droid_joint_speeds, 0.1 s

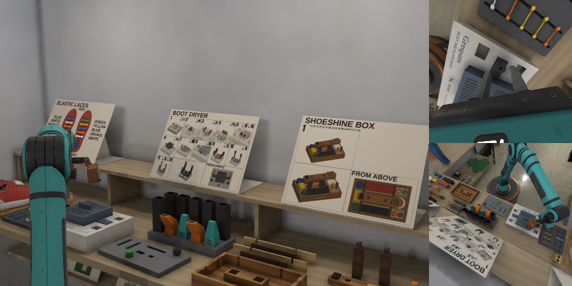R joints -29 21 80 0 79 96, 766 389 897, 0 0 -100, 92 39 0, 40. Camera -791 -626 1461, 95 25 -19, 26 -97 0

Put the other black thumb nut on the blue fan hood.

[0.06, -0.10, 0.01, 0.00, 0.10, -0.49, 0.63]
